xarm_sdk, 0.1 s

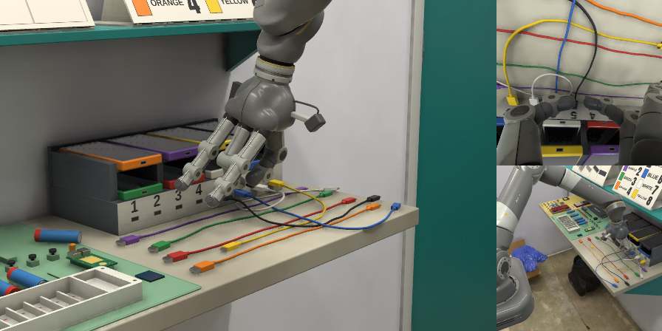R 680 214 48, 23 11 -97, -18 98 7, 13, tips 0 -19 158, 30 121 160, 0 17 160, -30 121 161. Camera -204 1060 352, 70 -68 -22, -70 -72 -1
arm.set_servo_cartesian([679.5, 213.6, 48.1, 175.8, 14.2, -170.8])
arm.set_gripper_position(72)
arm.move_thumb(0.0, -19.3, 157.6)
arm.move_index(30.3, 120.9, 160.4)
arm.move_middle(0.0, 17.0, 160.0)
arm.move_ring(-30.3, 120.5, 160.7)

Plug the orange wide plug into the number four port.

arm.set_servo_cartesian([645.3, 241.7, 67.0, 176.4, 13.8, -157.8])
arm.set_gripper_position(77)
arm.move_thumb(0.0, -19.8, 157.6)
arm.move_index(30.3, 124.6, 157.2)
arm.move_middle(0.0, 16.5, 160.1)
arm.move_ring(-30.3, 123.6, 157.6)
